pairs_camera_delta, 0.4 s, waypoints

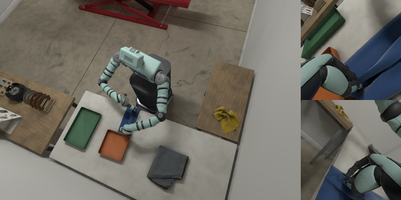R -153 94 1634, 26 43 86, 81 38 -44, 0, tips 15 36 102, 17 47 103, 3 39 106. L -224 284 1570, 27 37 89, 94 8 -32, 0, tips 17 -26 104, 17 -36 103, 4 -34 103. Base. Camera 1580, -10 -36 -93

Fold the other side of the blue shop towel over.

R: position x=-10 y=-4 z=+2 rotation rx=+1.4 ry=-1.7 rz=+0.9 grip=+23 thumb thumb_x=-2 thumb_y=-18 thumb_z=+3 index index_x=+0 index_y=+16 index_z=+3 middle middle_x=+0 middle_y=+24 middle_z=+2 | L: position x=-10 y=-3 z=+1 rotation rx=+0.8 ry=-2.4 rz=+0.8 grip=+19 thumb thumb_x=-4 thumb_y=+8 thumb_z=+0 index index_x=+1 index_y=-24 index_z=+3 middle middle_x=-1 middle_y=-27 middle_z=+3 | base forward=+0 left=+0 turn_left=+0.0
